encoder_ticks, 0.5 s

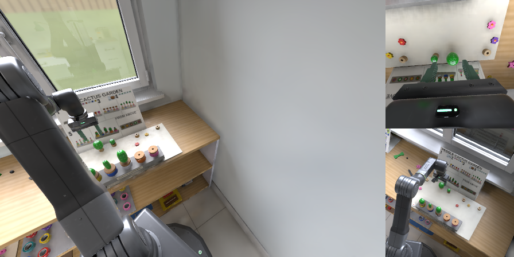R joints 12 47 67 0 66 10, 623 -188 147, -1 0 -100, 37 93 0, 62. Torso joints 405. Base. Camera -119 -68 702, 43 -59 -69, -81 -59 0
2187,2585,2808,2049,2801,2158,62,405,0,0,2048

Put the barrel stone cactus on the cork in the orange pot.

2182,2635,2778,2050,2778,2163,62,405,0,0,2048
